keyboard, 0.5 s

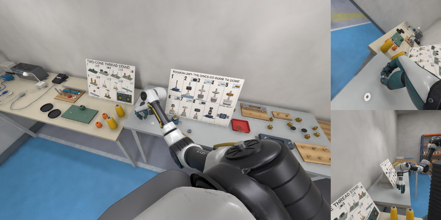R -143 644 475, 0 100 0, -99 0 11, 5, tips 16 36 125, 24 55 126, 6 59 126, -10 43 56, -22 42 51. Base. Head -32 50. Camera 688, 0 77 64, 100 0 0

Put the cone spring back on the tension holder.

> d24 r31 s1 x5
